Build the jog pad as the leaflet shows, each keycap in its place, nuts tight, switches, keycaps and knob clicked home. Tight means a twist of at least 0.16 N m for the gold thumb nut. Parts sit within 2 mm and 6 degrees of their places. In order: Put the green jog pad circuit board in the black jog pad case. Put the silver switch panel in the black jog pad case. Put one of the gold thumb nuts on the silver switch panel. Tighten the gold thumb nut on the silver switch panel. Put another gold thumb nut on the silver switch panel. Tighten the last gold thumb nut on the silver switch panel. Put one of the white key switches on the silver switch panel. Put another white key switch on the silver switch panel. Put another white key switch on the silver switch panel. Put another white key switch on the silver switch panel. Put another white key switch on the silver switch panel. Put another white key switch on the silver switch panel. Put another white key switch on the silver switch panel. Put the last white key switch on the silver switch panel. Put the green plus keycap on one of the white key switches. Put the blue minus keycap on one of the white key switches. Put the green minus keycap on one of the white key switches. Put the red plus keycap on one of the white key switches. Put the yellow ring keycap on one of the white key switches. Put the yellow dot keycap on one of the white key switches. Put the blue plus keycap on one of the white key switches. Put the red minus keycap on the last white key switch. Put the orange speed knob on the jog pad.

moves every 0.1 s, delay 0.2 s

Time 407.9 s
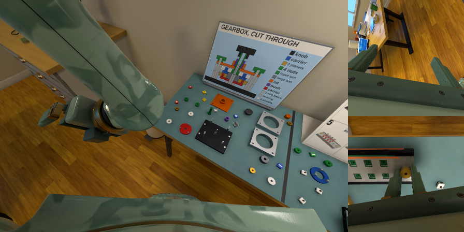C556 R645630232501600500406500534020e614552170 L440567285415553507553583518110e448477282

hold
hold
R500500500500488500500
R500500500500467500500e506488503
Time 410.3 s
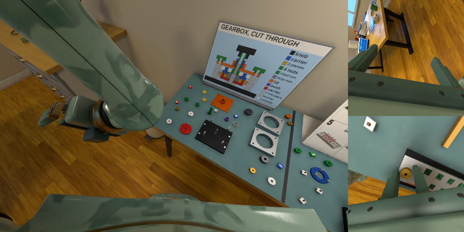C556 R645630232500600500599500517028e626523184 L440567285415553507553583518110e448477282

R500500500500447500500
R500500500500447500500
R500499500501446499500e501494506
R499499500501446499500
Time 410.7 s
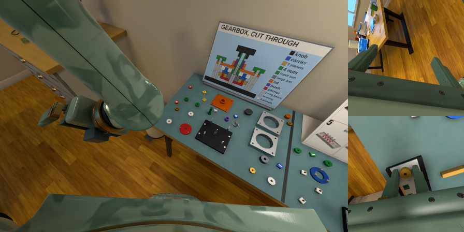C556 R645630232500600500557500582028e628520188 L440567285415553507553583518110e448477282

R499499499500446499500
R500500499500446499500e502495506
R500500500500446499500
R500499500500447499500
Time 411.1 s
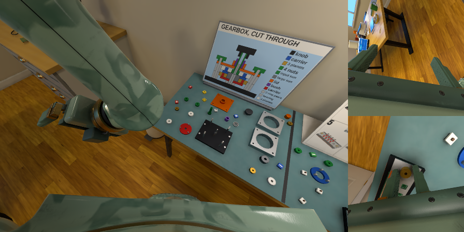C556 R645630231500600500481500598028e628517191 L440567285415553507553583518110e448477282

R500499500500458499500e501497504
R500500500500479500500
R500500499500494500500
hold
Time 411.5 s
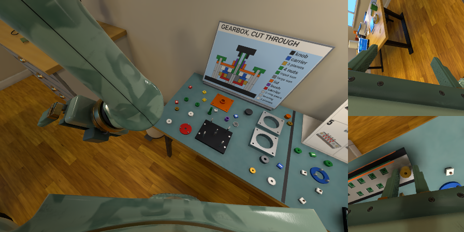C556 R645630232500600500425500566028e629515193 L440567285415553507553583518110e448477282

R500499500
R500499500500500500493
hold
R500500500500500500493
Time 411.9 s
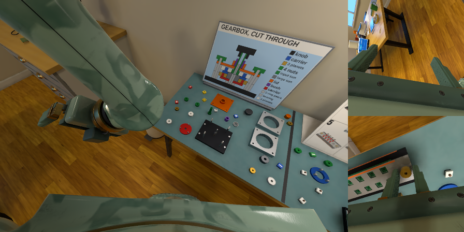C556 R645630231500600500424500565025e629515193 L440567285415553507553583518110e448477282

hold
R500500500500513500500
R500500500500534501500
R500500500500549501500e498504493
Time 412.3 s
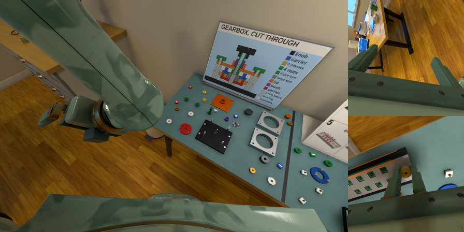C556 R645630232500600500425500566021e629515193 L440567285415553507553583518110e448477282

R500500500500554501500
R499500500500555501500e498507492
R499500500500555501500
R499500500500556501500e498507492
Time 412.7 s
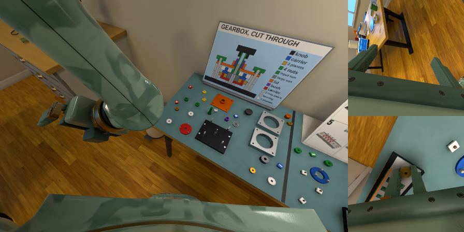C556 R645630231500600500486500599021e628516192 L440567285415553507553583518110e448477282

R499500500500555501500
R499500501500555501500e497508492
R499500501500555501500
R500500501501555501500e497509491
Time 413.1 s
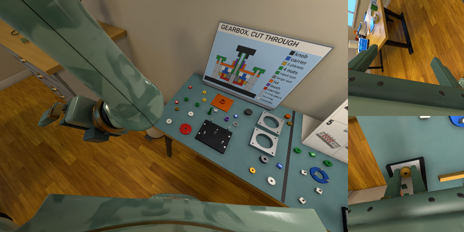C556 R645630231500600499562500578021e628519189 L440567285415553507553583518110e448477282

R500500501501555501500
R500500501500555501500e497510491
R500500501500556501500
R500500501500556501500e496511491
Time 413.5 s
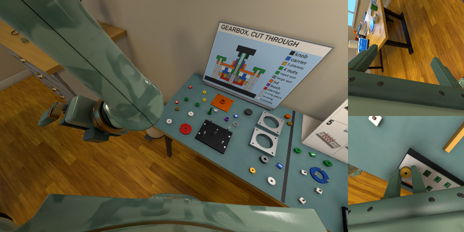C556 R645630231500600500600500510021e626522185 L440567285415553507553583518110e448477282

R500500501500555501500
R500500501500556501500e495512490
R501500501501555501500
R501500501501556501500e494514490
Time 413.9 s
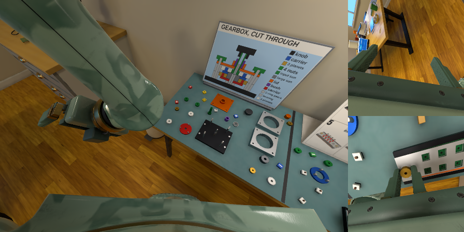C556 R645630231500600499575500434021e625526182 L440567285415553507553583518110e448477282

R501500501500555501500
R501500500500555501500e494514491
R501500500500555501500e493517490
R501500500500556500500
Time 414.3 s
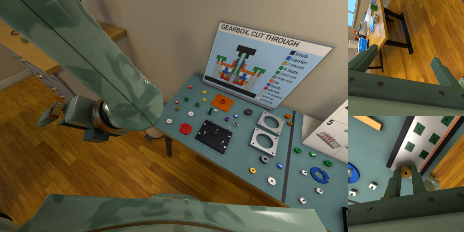C556 R645630231499600500504500400021e623531178 L440567285415553507553583518110e448477282

R501500500500555500500e492518491
R501500500500556501500
R501500500500555501500
R501500499500555501500e492519494
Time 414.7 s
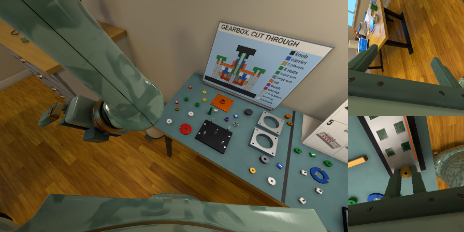C556 R645630232500600500430500428021e620538174 L440567285415553507553583518110e448477282

R501500499500555501500
R500500499500555501500e490522494
R500500499500556501500
R500500499500544501500
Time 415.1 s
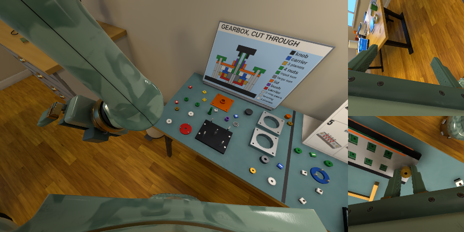C556 R645630231500600500400500500021e616546171 L440567285415553507553583518110e448477282

R500500500500521501500
R500500500500506501500
hold
hold
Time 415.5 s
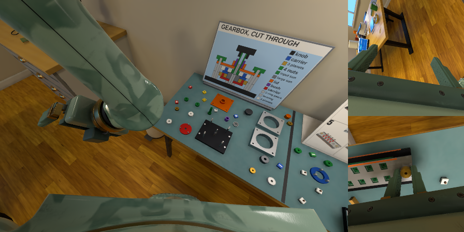C556 R645630231501600500412501548021e614552170 L440567285415553507553583518110e448477282

R500500500500499500510
R500500500500499500507
hold
hold
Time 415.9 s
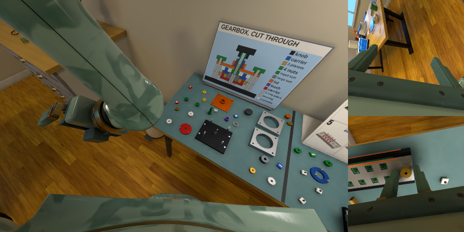C556 R645630232500600500412500548031e614552170 L440567285415553507553583518110e448477282

R500500499500488500500e500500500
R500500499500467500500
R500500500501451499500
R499499500501446499500
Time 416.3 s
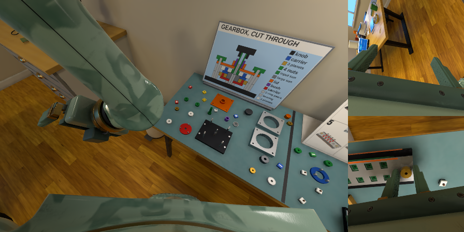C556 R645630231500600500407500536028e614552170 L440567285415553507553583518110e448477282

R499499500500445499500e508479504
R500499500500445499500
R500500500501445499500e507483506
R500500499501445499500
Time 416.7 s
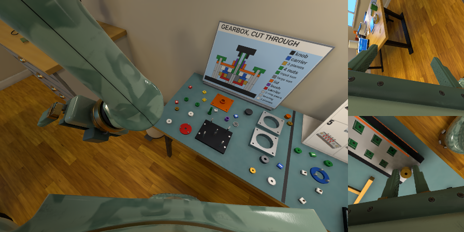C556 R645630231500600500408500460028e618544172 L440567285415553507553583518110e448477282

R500499500500445499500e507484507
R500499500500444499500
R500500500501445499500
R500500500501445499500e505487508
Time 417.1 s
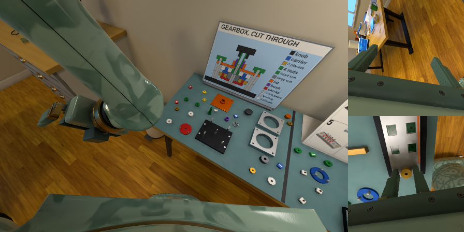C556 R645630232500600500467500406028e621536175 L440567285415553507553583518110e448477282

R499499500500445499500
R500499499500445499500
R500499500501445499500e504489507
R500500500501444499500
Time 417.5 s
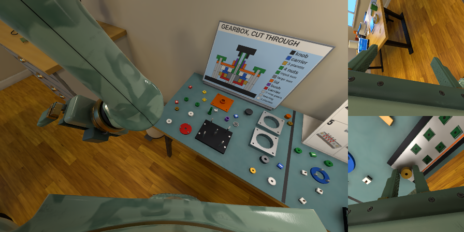C556 R645630231500600500545500411028e623530179 L440567284415553507553583518110e448477282

R500500499500445499500
R500500499500445499500e504491509
R500500500501445499500
R500499500501446499500e503492508
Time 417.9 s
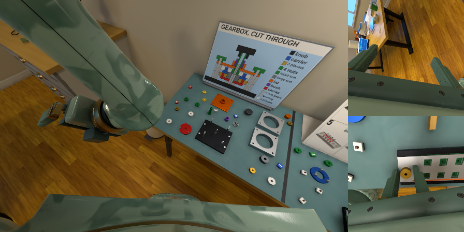C556 R645630231500600500596500472028e626525183 L440567285415553507553583518110e448477282

R500499500500445499500
R499500500500444499500e503493507
R500500500500444499500
R500499499500445499500e502494506
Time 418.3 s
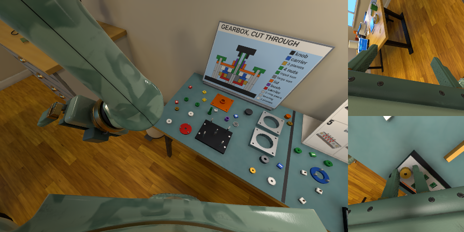C556 R645630231500600500587500549028e627521187 L440567285415553507553583518110e448477282

R500499499500446499500
R500500500501445500500
R500500500500444500500e502495507
R500500500500445499500
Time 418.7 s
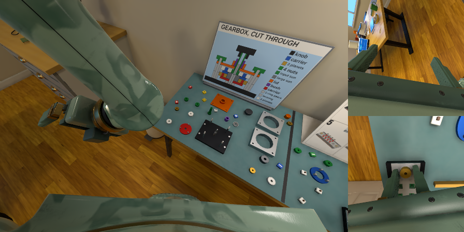C556 R645630231500600500524500597028e628518190 L440567285415553507553583518110e448477282

R500499500500445499500
R500499500500444499500e501495505
R500500500500457499500
R500500500500479500500
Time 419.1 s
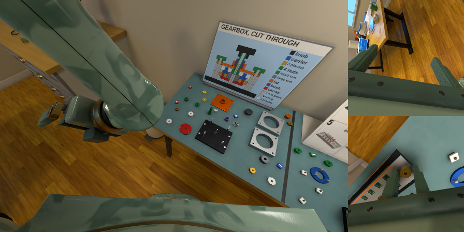C556 R645630231500600500446500584028e629516193 L440567285415553507553583518110e448477282

hold
hold
hold
hold
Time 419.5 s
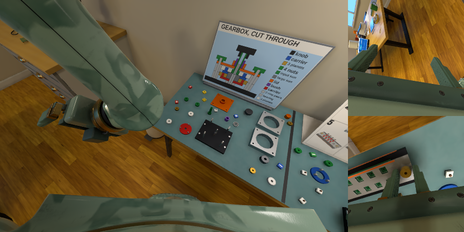C556 R645630231500600500424500565028e629515194 L440567285415553507553583518110e448477282

hold
R499499499
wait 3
R500500499501500500493
hold
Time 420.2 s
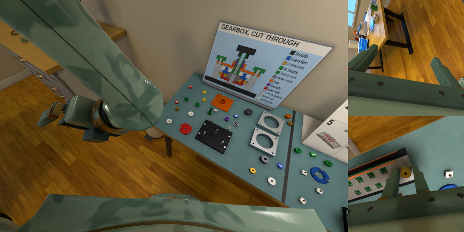C556 R645630231500600500424500565028e629515194 L440567285415553507553583518110e448477282

R500500500500500500493
hold
hold
R500500500500500499493
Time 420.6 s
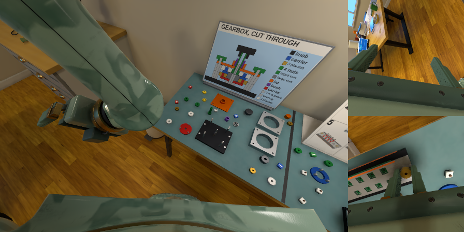C556 R645630231500600500424500565021e629515194 L440567285415553507553583518110e448477282

R500500500500512500504
R500500500500533501500
R500500500500549501500e498504492
R499500499500554501500
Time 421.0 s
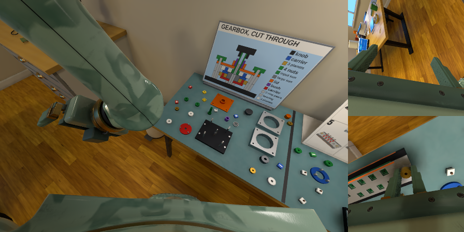C556 R645630231500600500433500575021e629515194 L440567285415553507553583518110e448477282

R499500500500555501504e498506492
R499500500500555501500
R499500500500556501500e498507492
R499500500500556501500
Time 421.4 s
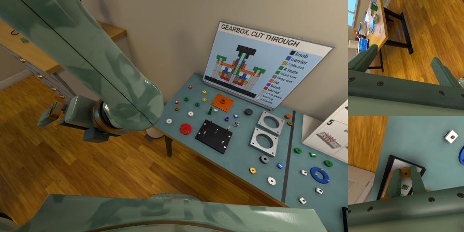C556 R645630231500600500506500600020e628517191 L440567285415553507553583518110e448477282

R499500500500555502500e497508491
R499500500500555502500
R499500500500554501500e497508491
R499500500500555501500
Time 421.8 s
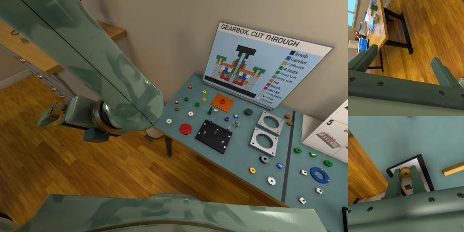C556 R645630231500600500577500564020e627520188 L440567285415553507553583518110e448477282

R499500500500555501500e496509491
R499500501500556501500
R500500501500555501500e496511491
R500500501500555502500
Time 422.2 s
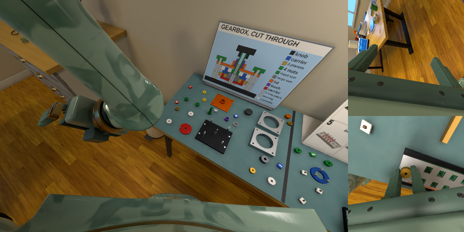C556 R645630231500600500599500489020e626523184 L440567285415553507553583518110e448476282

R500500500500555502500e496512491
R500500500500555501500
R500500500500555501500e494514490
R500500500500555501500
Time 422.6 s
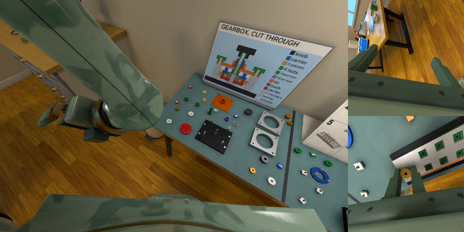C556 R645630231500600500560500420020e624528181 L440567285415553507553583518110e448477282

R500500500500555501500e493515489
R500500500500555501500
R500500500500555501500e493516491
R500500500500555501500
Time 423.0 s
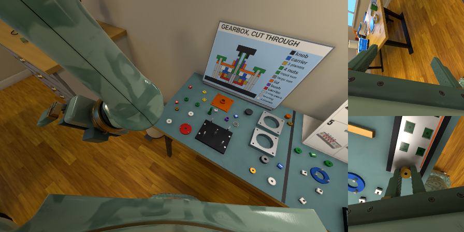C556 R645630231500600500484500401020e622533177 L440567285415553507553583518110e448477282

R500500500500555501500e492519492
R500500500500555501500
R500500500500555501500
R500500500500555501500e491519493
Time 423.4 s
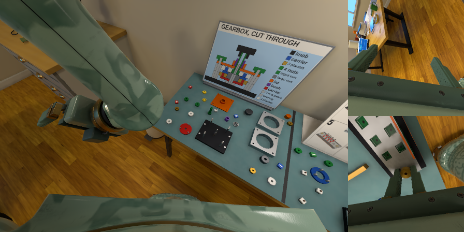C556 R645630231500600500417500444020e619540173 L440567285415553507553583518110e448477282

R500500499500555502500
R500500500501555502500e489524494
R500500500500543501500
R500500500500522501500
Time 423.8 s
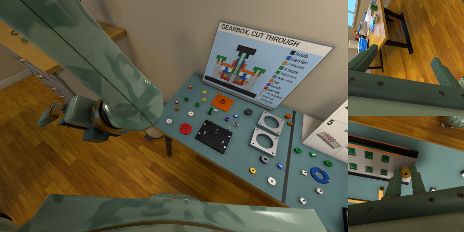C556 R645630231500600500402500521020e616548171 L440567285415553507553583518110e448477282

hold
hold
hold
R500500500500500500510
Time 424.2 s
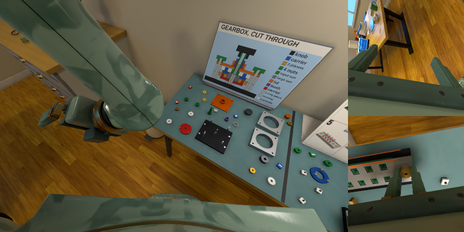C556 R645631231500600500413500549020e614553170 L440567285415553507553583518110e448477282

R500500500500500500508
hold
hold
R499500500501488500500
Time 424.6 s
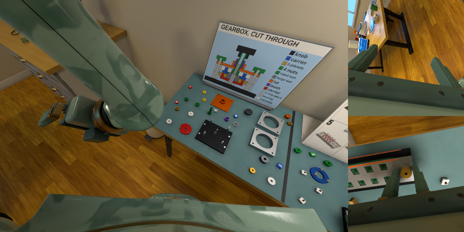C556 R645631231500600500413500549028e614553170 L440567285415553507553583518110e448477282

R499500500501466499500
R500499499500450499500e508481503
R500499499500446499500
R500500500500445499500
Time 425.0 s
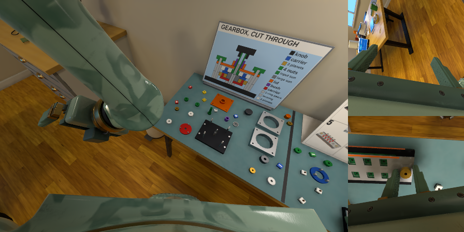C556 R645631231500600500402500518028e615550171 L440567285415553507553583518110e448477282

R500500500501444499500e508481506
R500499500501445499500
R500499500500446499500e507484507
R500499500500445499500
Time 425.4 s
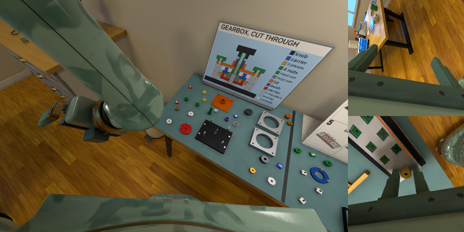C556 R645631231500600501419500441028e619542173 L440567285415553507553583518110e448477282

R500500500501445499500
R500500500501445499500e506486508
R500499500500445499500
R500499500500445499500e505487507
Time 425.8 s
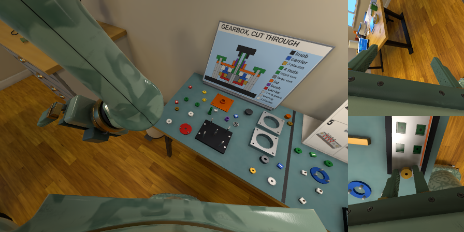C556 R645630231500600501486501401028e622534176 L440567285415553507553583518110e448477282

R499500499501445499500
R500500500501444499500
R500499500500444499500e504489508
R500499500500446499500
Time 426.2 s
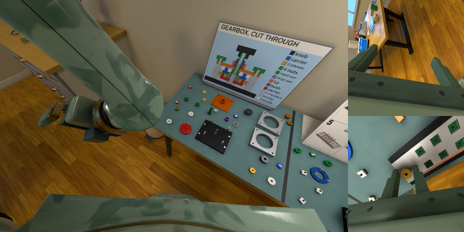C556 R645631231500600500562501422028e624529180 L440567285415553507553583518110e448477282

R499500500501445499500
R500500499501445499500e503491507
R500500499500444499500
R500499500500445499500
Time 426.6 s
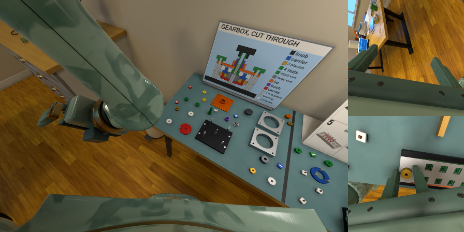C556 R645630231500600500600500491028e626524184 L440567285415553507553583518110e448477282

R500499500500445499500e503493508
R500500500500445499500
R500500500501445499500
R500500499500445500500e502494506
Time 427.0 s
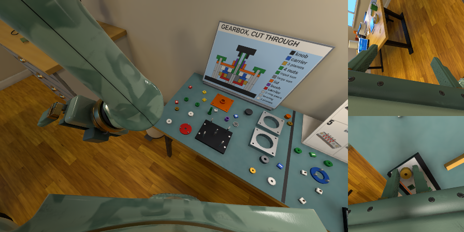C556 R645630231500600500575500566028e627520187 L440567285415553507553583518110e448477282

R500499500500445499500
R500499500500445499500
R500500500500445499500e502496507
R500500500500445499500
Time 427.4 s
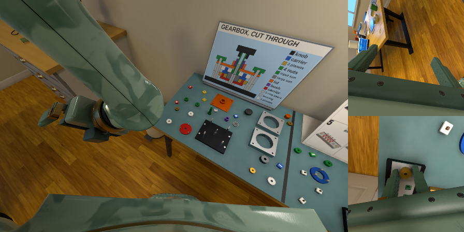C556 R645630231500600500504500600028e628518191 L440567285415553507553583518110e448477282

R500499500501445499500
R500499499500456500500e501497504
R500500500500478500500
R500500500
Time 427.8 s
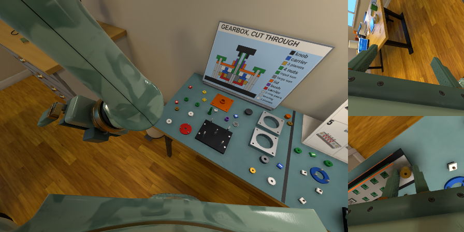C556 R645630231500600500432500573028e629515194 L440567285415553507553583518110e448477282

hold
R499499499500500500500
hold
R500500500
R500500500500500500493
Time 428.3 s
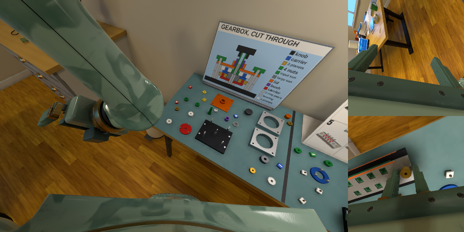C556 R645630231500600500424500565028e629515194 L440567285415553507553583518110e448477282

hold
hold
R500499500500500500493
hold
